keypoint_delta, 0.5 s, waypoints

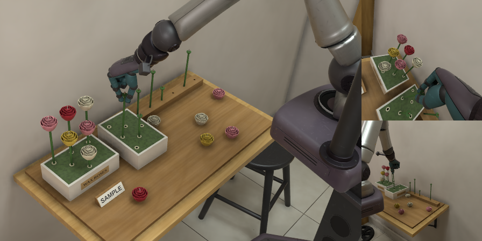R -96 853 1090, 2 100 0, -97 2 23, 0, tips 15 33 125, 17 51 125, 7 44 67, -10 41 59, -21 41 54. Base. Camera 1848, 5 65 76, 100 -7 0

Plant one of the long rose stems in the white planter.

R491531500512500500503501502t500496500i500504501m500500500r500500500l500500500
